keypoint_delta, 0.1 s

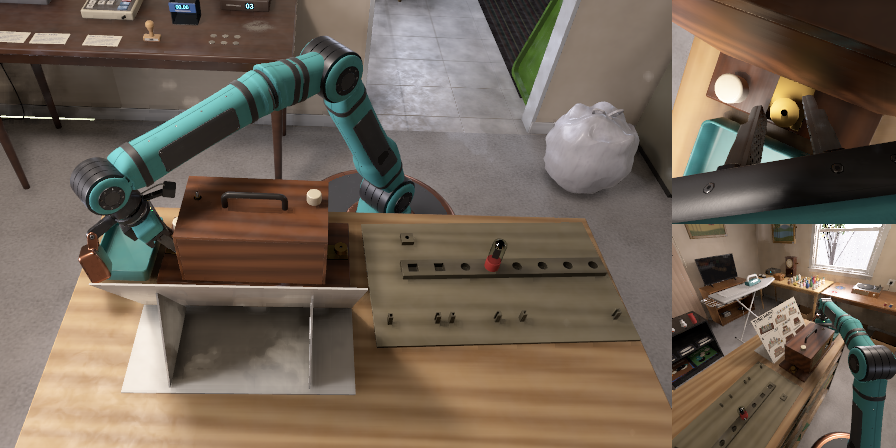R -301 906 805, 37 89 25, 55 0 -83, 37. Camera 954, 4 72 69, 100 -5 0

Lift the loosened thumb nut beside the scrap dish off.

R491500538556500437482499419
